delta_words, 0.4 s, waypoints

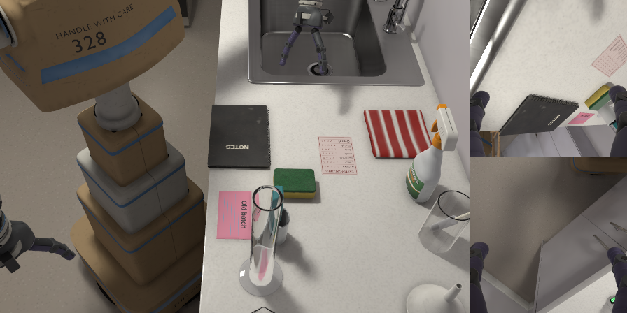R -332 698 318, 0 100 0, 72 0 69, 126, tips 0 -74 146, 0 74 147. L 176 797 975, -9 84 -54, 61 -38 -69, 126, tips 0 75 146, 0 -74 147. Camera 1805, 0 77 64, 100 0 0

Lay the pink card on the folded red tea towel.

R near 1 tipaway 0 L left 103 up 14 near 132 tipnear 1 ccw 9 tipleft 14
